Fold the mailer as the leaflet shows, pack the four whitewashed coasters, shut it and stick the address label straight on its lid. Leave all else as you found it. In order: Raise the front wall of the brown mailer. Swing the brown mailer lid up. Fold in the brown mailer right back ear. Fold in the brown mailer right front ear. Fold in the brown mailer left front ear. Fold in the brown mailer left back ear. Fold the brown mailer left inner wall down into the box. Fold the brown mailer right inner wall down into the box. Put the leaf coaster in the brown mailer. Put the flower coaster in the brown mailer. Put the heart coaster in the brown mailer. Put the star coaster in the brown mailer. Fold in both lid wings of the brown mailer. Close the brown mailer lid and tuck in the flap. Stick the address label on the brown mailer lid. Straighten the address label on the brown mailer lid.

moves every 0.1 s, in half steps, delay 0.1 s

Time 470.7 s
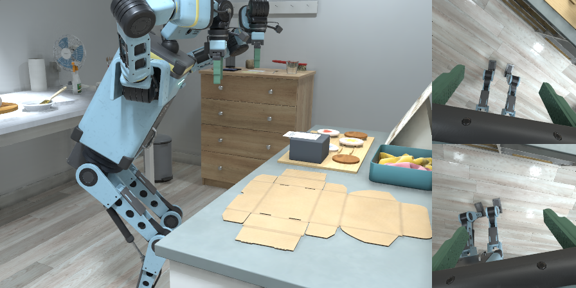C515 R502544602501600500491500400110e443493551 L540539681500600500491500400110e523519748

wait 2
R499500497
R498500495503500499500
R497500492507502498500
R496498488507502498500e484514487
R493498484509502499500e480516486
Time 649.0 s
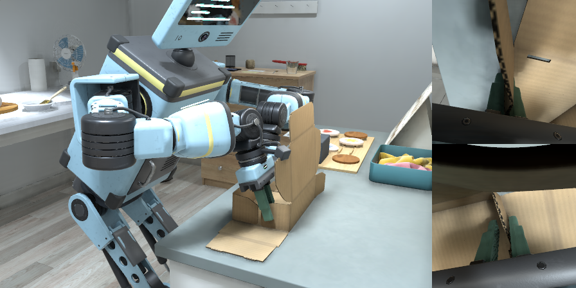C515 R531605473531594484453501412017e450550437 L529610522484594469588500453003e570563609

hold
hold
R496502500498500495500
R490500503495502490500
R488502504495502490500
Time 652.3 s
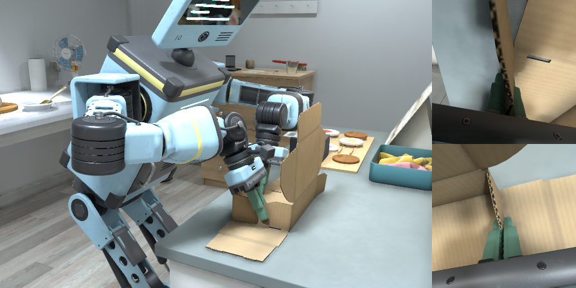C515 R528606475541589479453501412003e446553436 L529610522483594470588501453003e570563608

L500508500
hold
hold
hold
hold
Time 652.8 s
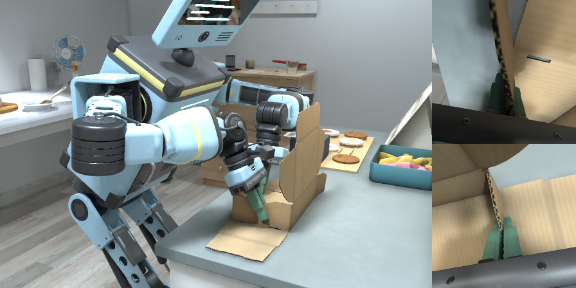C515 R528606475541589479453501412003e446553436 L529610522483594470588501453003e570564608

hold
hold
R496520499505500510500
R496520500509500516500
R495518502510502519490
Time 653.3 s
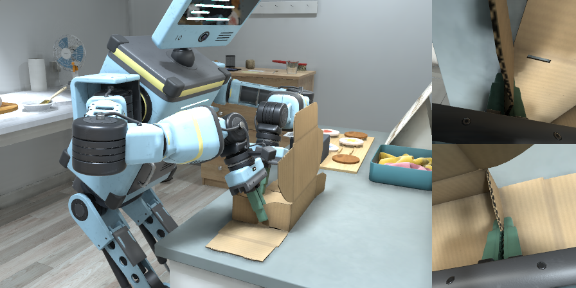C515 R527607475537591481453501411003e447553437 L529610522483594470588501453003e570564609

R495514502510502519500
R493512502511502521500
R491512501511500521500
R493512502509500516500
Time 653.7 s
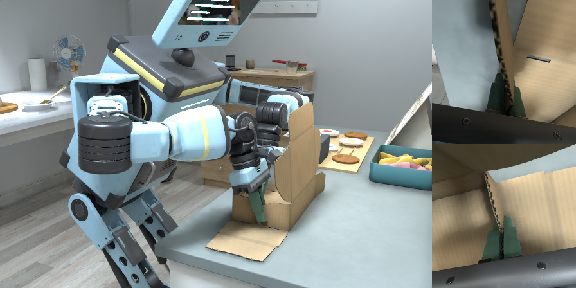C515 R527607475527595486453501412003e449552437 L529610522483594470588500453003e570563609

hold
hold
hold
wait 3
L500508500500500500521
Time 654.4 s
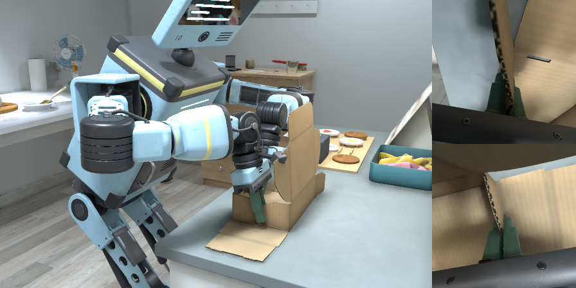C515 R526607475525596487453501412002e450552437 L529610522483594470588500453003e570563609

hold
hold
hold
L503508499
hold
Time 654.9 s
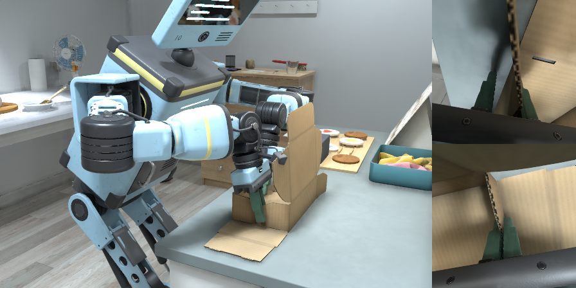C515 R526608475524596487452500412002e450552437 L528610522483594469588500453023e570564609

hold
L508464507
L514428518
L514410525
L511416528500502500497
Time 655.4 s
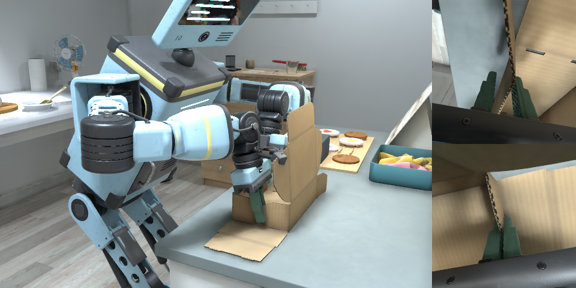C515 R526608475524596487452500412002e450552437 L530597525484594469588500453024e571557612

L505446526497512497507
L500480522494522493495
L496494520492526493500
L494492521492528493497
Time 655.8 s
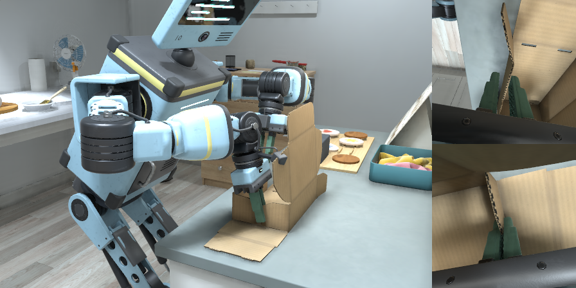C515 R526608475524596488452500412002e450552437 L531590531483593468581494442016e572554617

L494494521492528493500
L494496521492526493497
L496494522491526495500
L496494522491528495500
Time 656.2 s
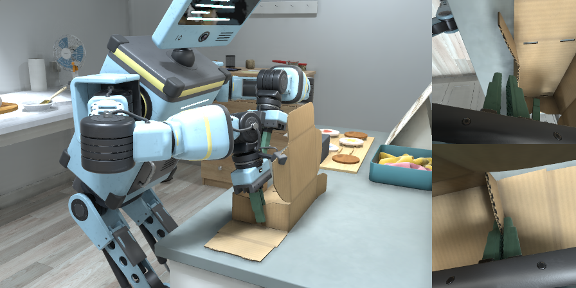C515 R526608475524596488452500412002e450552437 L529588536481592465567486427009e573555623

L496502520490528492500
L497512518491526490500e501504524
L498514516491526490500
L498512516491526490503
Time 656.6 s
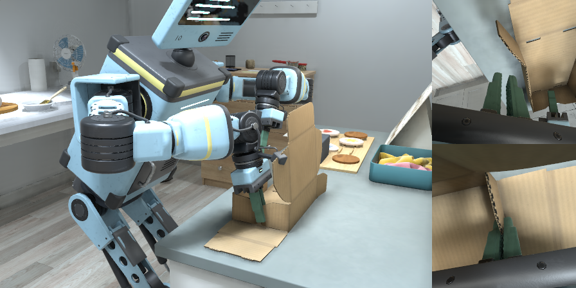C515 R526608475524596488452500412002e450552437 L528590540480591463549476416009e574556628

L497512518489528489503
L497512518489528489494
L498514516491526490500
L497516514490526492488
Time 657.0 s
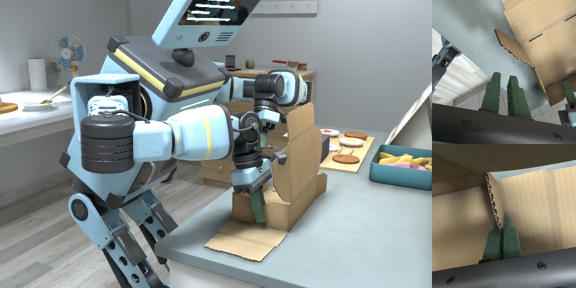C515 R526608475524596488452500412002e450552437 L528592544480589460528466410002e573559634

L497516514490528492500
L499516514489526489500
L498516516489526489500
L498514516491526490500
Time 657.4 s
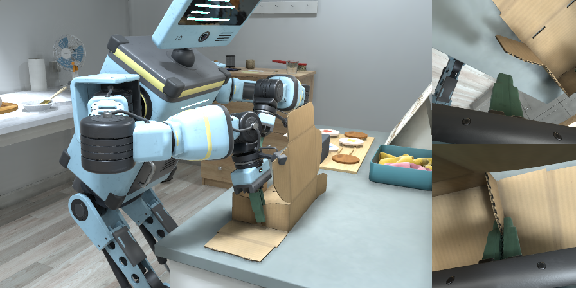C515 R526608475524596488452500412002e450552437 L527596548478587457507457410000e573563640

L501516509491526490500
L504518501489524489500
L504518500487524489500
L504520500487524489500
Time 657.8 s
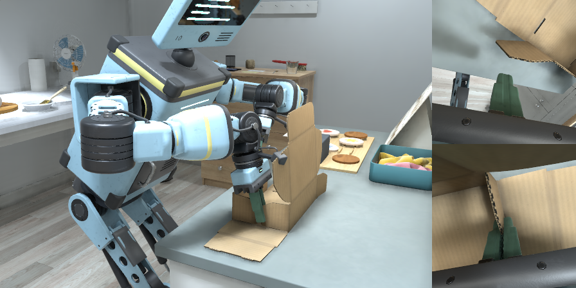C515 R526608475524596488452500412002e450552437 L527599549476586454486450415000e572566644

L504520500488524491500e495508517
L505520498488524491500
L505518498487524489500
L504516500489522489500
